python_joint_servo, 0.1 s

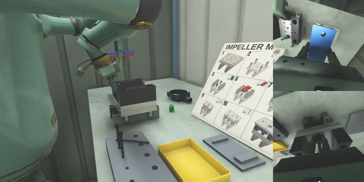R joints 95 -10 -102 101 -147 106 81, 362 116 109, 34 0 -94, -1 100 0, 20. L joints 102 65 -80 120 141 -125 -80, 416 297 245, 0 0 -100, -1 100 0, 56. Torso joints 306. Base. Camera 265 -479 287, 26 92 -27, 95 -29 -7
right.servo_j([1.660, -0.183, -1.783, 1.771, -2.572, 1.844, 1.412])
right.gripper.move(0.020)
left.servo_j([1.773, 1.135, -1.399, 2.086, 2.466, -2.183, -1.398])
left.gripper.move(0.056)
torso.move(0.306)
base.move(0.000, 0.000, 0.000)

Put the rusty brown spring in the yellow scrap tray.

right.servo_j([1.671, -0.179, -1.774, 1.778, -2.565, 1.851, 1.409])
right.gripper.move(0.000)
left.servo_j([1.778, 1.134, -1.399, 2.086, 2.471, -2.187, -1.395])
left.gripper.move(0.046)
